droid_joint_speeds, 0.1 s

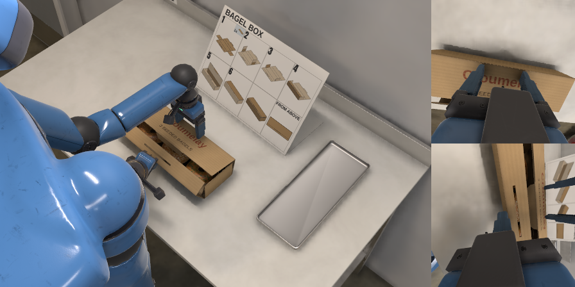R joints -52 0 91 -23 -52 -35, 435 131 63, 63 30 -72, 76 -1 65, 0. L joints -9 27 69 -1 -93 8, 602 133 89, 5 0 -100, -2 -100 0, 80. Torso joints 778. Base. Camera -82 -586 1356, 44 39 -81, 67 -74 0

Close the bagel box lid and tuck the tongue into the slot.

[-0.03, 0.00, 0.01, 0.07, -0.09, -0.01, 1.00, 0.00, 0.00, -0.01, 0.00, 0.00, 0.00, 0.15, 0.000, 0.000, 0.000, 0.00]
